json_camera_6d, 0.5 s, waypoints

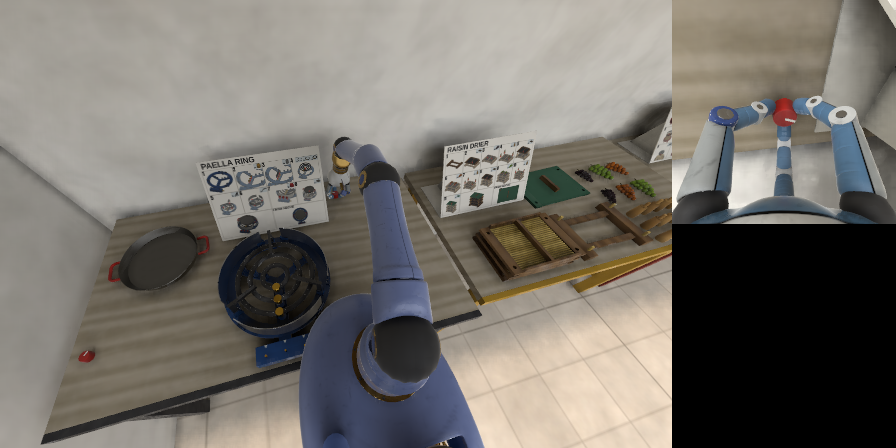R -1 -132 1056, -11 52 85, -94 -34 8, 24, tips 0 -20 146, 18 10 146, -17 10 147. Base. Camera 809, 0 -59 -81
{"arm": {"position": [-0.001, -0.132, 1.056], "rotation": [-0.328, 0.785, -0.526, -0.938, -0.338, 0.080], "gripper": 0.024, "thumb": [0.000, -0.020, 0.146], "index": [0.018, 0.010, 0.146], "middle": [-0.017, 0.010, 0.147]}, "base": [0.000, 0.000, 0.000]}

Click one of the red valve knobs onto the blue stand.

{"arm": {"position": [0.060, -0.119, 0.979], "rotation": [-0.328, 0.783, -0.528, -0.938, -0.338, 0.081], "gripper": 0.009, "thumb": [0.000, -0.004, 0.139], "index": [0.001, 0.001, 0.137], "middle": [0.002, -0.002, 0.136]}, "base": [0.000, 0.000, 0.000]}
